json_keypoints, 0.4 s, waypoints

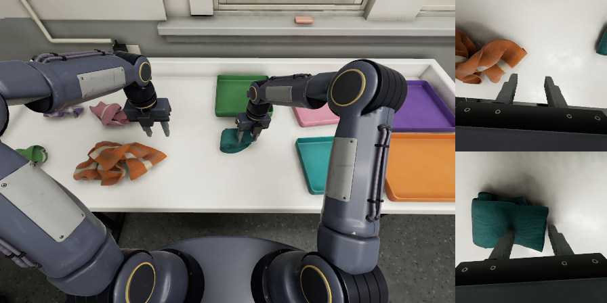R 542 -73 27, -4 15 -99, 26 -95 -15, 56. L 463 216 162, 0 -1 -100, 1 -100 1, 44. Base. Head 0 56. Camera 45 1 681, 56 0 -83, 0 -100 0
{"right": {"points": [546.1, -90.9, 145.5, 531.6, -36.8, 32.8, 551.6, -109.0, 21.1]}, "left": {"points": [463.0, 216.9, 282.4, 463.5, 184.0, 162.6, 462.8, 248.2, 162.2]}, "base": [0.0, 0.0, 0.000], "head": [0.001, 0.979]}

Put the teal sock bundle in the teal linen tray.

{"right": {"points": [546.3, -90.5, 141.2, 531.9, -36.2, 28.6, 551.5, -108.6, 16.7]}, "left": {"points": [462.8, 216.6, 282.4, 463.4, 183.9, 162.6, 462.6, 248.1, 162.3]}, "base": [0.1, 0.1, 0.000], "head": [0.000, 0.979]}
